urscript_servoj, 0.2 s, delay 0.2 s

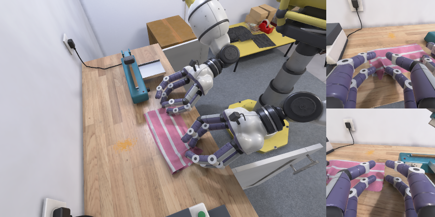R joints 109 25 -129 114 -158 81 34, 885 -233 905, 93 -19 -32, -20 -98 0, 32, tips 30 -29 235, 29 29 234, -29 29 234, -29 -29 235. L joints 92 28 -101 95 -143 38 -25, 952 0 906, 73 -46 -50, -53 -85 0, 31, tips 29 29 235, 29 -28 235, -29 -29 234, -29 29 235. Torso joints 529. Camera 1152 144 1469, -34 -51 -79, -76 64 -8
servoj([1.9065, 0.4426, -2.2575, 1.9891, -2.7582, 1.4222, 0.5911]) # right
rq_move(215) # right
set_thumb([0.030, -0.029, 0.235]) # right
set_index([0.029, 0.029, 0.234]) # right
set_middle([-0.029, 0.029, 0.234]) # right
set_ring([-0.029, -0.029, 0.235]) # right
servoj([1.6019, 0.4972, -1.7542, 1.6618, -2.4875, 0.6589, -0.4325]) # left
rq_move(215) # left
set_thumb([0.029, 0.029, 0.235]) # left
set_index([0.029, -0.028, 0.235]) # left
set_middle([-0.029, -0.029, 0.234]) # left
set_ring([-0.029, 0.029, 0.235]) # left
set_torso([0.529])

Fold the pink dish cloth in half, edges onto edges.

servoj([1.9056, 0.4460, -2.2584, 1.9799, -2.7604, 1.4113, 0.5864]) # right
rq_move(214) # right
set_thumb([0.030, -0.029, 0.234]) # right
servoj([1.6015, 0.4970, -1.7541, 1.6617, -2.4885, 0.6591, -0.4322]) # left
set_thumb([0.029, 0.028, 0.235]) # left
set_index([0.029, -0.029, 0.235]) # left
